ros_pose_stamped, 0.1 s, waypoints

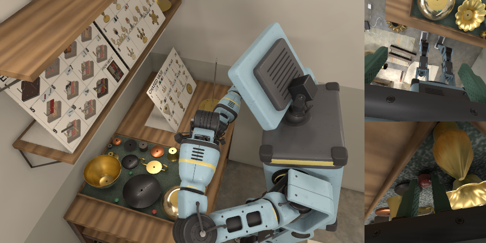R 410 -113 32, 39 36 -85, -68 73 0, 20. L 327 165 410, 0 0 -100, 0 -100 0, 110. Base. Camera 235 755 1274, 18 -65 -74, -97 -26 -1
right_pose: {position: {x: 0.4100, y: -0.1127, z: 0.0315}, orientation: {x: -0.350, y: 0.895, z: 0.099, w: 0.258}}
right_gripper: {position: 0.0197}
left_pose: {position: {x: 0.3268, y: 0.1646, z: 0.4097}, orientation: {x: -1.000, y: 0.000, z: 0.001, w: 0.000}}
left_gripper: {position: 0.1100}
base: {forward: 0.0000, left: 0.0000, turn_left: 0.000}

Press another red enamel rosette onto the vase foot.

right_pose: {position: {x: 0.4006, y: -0.1203, z: 0.0515}, orientation: {x: -0.345, y: 0.897, z: 0.102, w: 0.256}}
right_gripper: {position: 0.0000}
left_pose: {position: {x: 0.3266, y: 0.1645, z: 0.4099}, orientation: {x: -1.000, y: 0.000, z: 0.000, w: 0.000}}
base: {forward: -0.0006, left: 0.0000, turn_left: 0.000}
